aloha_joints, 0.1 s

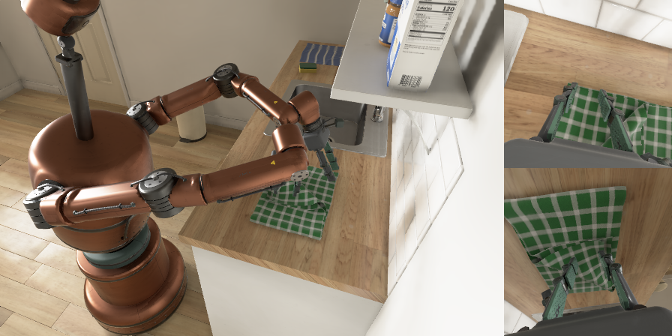R joints 120 19 -75 19 -66 98 111, 757 95 972, -5 29 -96, -99 -15 0, 49. L joints 118 59 -89 76 92 -69 -138, 888 246 963, 48 -3 -88, -5 -100 0, 50. Torso joints 179. Camera 895 -621 1721, -25 70 -67, 95 33 -1
[2.062, 1.024, -1.560, 1.330, 1.614, -1.211, -2.415, 0.36, 2.102, 0.323, -1.317, 0.329, -1.156, 1.708, 1.944, 0.36, 0.179]

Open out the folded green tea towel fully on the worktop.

[2.042, 1.024, -1.561, 1.340, 1.599, -1.191, -2.406, 0.36, 2.077, 0.351, -1.313, 0.400, -1.161, 1.676, 1.973, 0.36, 0.179]
